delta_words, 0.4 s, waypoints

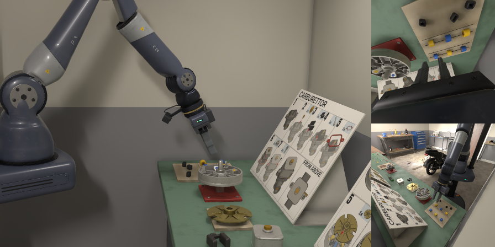R 83 363 1396, 42 91 5, -12 0 99, 27. Camera 1276, 0 20 98, 100 -2 0

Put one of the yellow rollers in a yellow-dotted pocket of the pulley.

R left 6 down 57 away 5
